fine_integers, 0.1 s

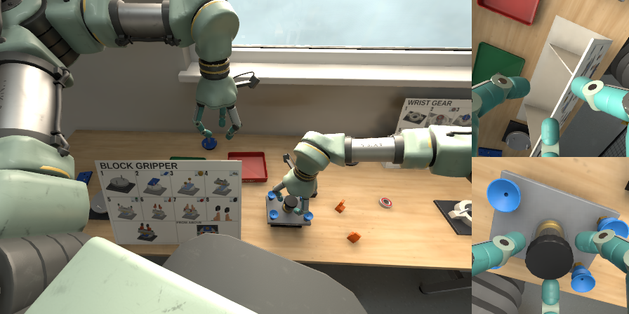R 440 -34 969, 0 0 -100, 14 -99 0, 52, tips 0 -34 147, 29 17 147, -29 17 146. L 436 205 1199, 0 0 -100, -29 -96 0, 43, tips 0 30 147, 25 -15 146, -26 -15 146. Base. Head 21 49. Camera 100 30 1522, 61 24 -75, 36 -93 0
43964,-3405,96865,-31298,-2211,63,5163,0,-3373,14659,2933,1680,14650,-2926,1717,14645,43649,20504,119904,-31060,4615,33,4343,0,3009,14662,2527,-1481,14628,-2580,-1485,14634,0,0,0,3686,8491

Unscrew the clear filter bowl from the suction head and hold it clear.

43950,-3381,96885,-30677,6789,36,5250,0,-3398,14665,2929,1633,14629,-2965,1704,14667,43649,20500,119905,-31062,4614,32,4405,0,3027,14665,2554,-1509,14638,-2615,-1499,14644,-4,6,-2,3680,8491
